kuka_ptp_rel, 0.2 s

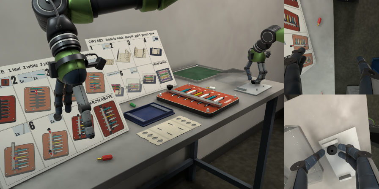R joints -6 -11 97 -11 -50 -162, 447 -195 36, -4 1 -100, -99 14 4, 32, tips 0 -25 145, 12 24 146, -12 24 147. L joints 71 53 28 -38 -94 -70, 223 843 187, -1 0 -100, -100 2 1, 126, tips 0 75 145, 12 -74 147, -12 -74 147. Torso joints 816. Base. Camera -320 1050 449, 76 -55 -34, -58 -81 -1

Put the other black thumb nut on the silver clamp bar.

R: PTP_REL {A1 -0.13, A2 0.12, A3 -0.45, A4 -0.11, A5 0.16, A6 0.10}
R: GRIP(32.9)
